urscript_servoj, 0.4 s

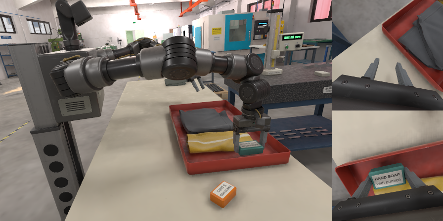R joints 102 31 -130 49 -70 30 28, 645 -459 53, 0 0 -100, -99 15 0, 84. L joints 102 24 -113 65 -47 22 -101, 728 173 114, 29 -41 -87, -88 -47 -8, 46. Torso joints 645. Base. Camera 234 -990 444, 20 91 -35, 97 -24 -7
servoj([1.7826, 0.5385, -2.2699, 0.8506, -1.2268, 0.5220, 0.4874]) # right
rq_move(61) # right
servoj([1.7804, 0.4129, -1.9685, 1.1353, -0.8136, 0.3777, -1.7655]) # left
rq_move(148) # left
set_torso([0.645])
set_base([0.000, 0.000, 0.0000])

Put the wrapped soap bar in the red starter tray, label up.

servoj([1.7375, 0.5414, -2.2549, 0.8457, -1.1942, 0.4985, 0.4989]) # right
rq_move(68) # right
servoj([1.7807, 0.4144, -1.9681, 1.1376, -0.8134, 0.3767, -1.7652]) # left
set_base([0.000, 0.000, 0.0005])
